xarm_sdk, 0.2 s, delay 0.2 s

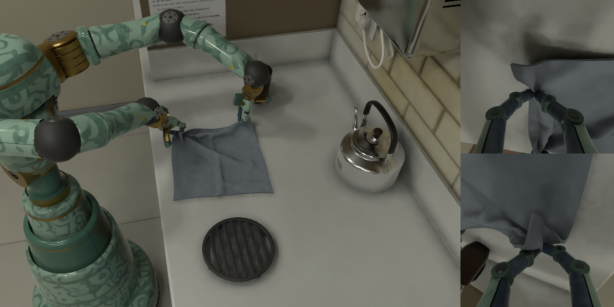R 310 260 35, 5 58 -81, -76 -51 -41, 0, tips 0 -2 97, 0 8 97. L 425 384 33, -21 -5 -98, 69 -71 -11, 0, tips 0 2 97, 0 -8 98. Camera 899 -394 868, -37 57 -73, 84 54 0
right.set_servo_cartesian([310.0, 260.1, 34.7, -153.2, 24.5, -44.3])
right.set_gripper_position(0)
right.move_thumb(0.0, -1.6, 96.7)
right.move_index(0.0, 8.5, 97.4)
left.set_servo_cartesian([425.0, 384.4, 33.0, -173.4, 10.7, 45.6])
left.set_gripper_position(0)
left.move_thumb(0.0, 2.4, 97.1)
left.move_index(0.0, -8.1, 97.5)

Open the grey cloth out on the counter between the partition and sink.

right.set_servo_cartesian([295.8, 274.2, 25.8, -153.2, 24.4, -44.2])
right.move_thumb(0.0, 13.7, 87.3)
right.move_index(0.0, -14.7, 84.3)
left.set_servo_cartesian([410.2, 399.2, 23.7, -173.3, 11.0, 45.3])
left.set_gripper_position(4)
left.move_thumb(0.0, -14.0, 87.2)
left.move_index(0.0, 15.7, 83.5)
